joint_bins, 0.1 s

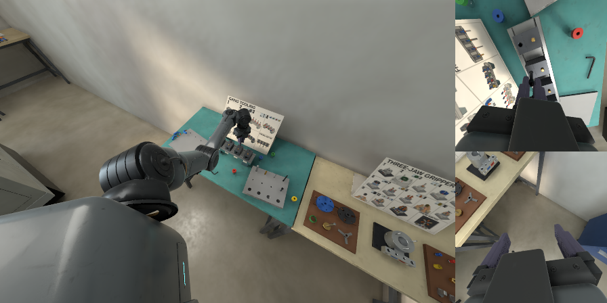R joints -3 11 -4 112 1 -71 8, 531 -294 1105, 61 -11 -79, -4 -99 11, 94. L joints 22 27 50 57 -61 -92 -69, 409 643 1025, -1 0 -100, -97 -25 1, 11. Torso joints 679. Base. Head 76 56. Camera 177 69 1800, 14 55 -83, 97 -24 0

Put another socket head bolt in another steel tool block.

128 128 128 128 128 128 128 255 128 128 127 127 129 129 128 1 128 128 128 128 128 128
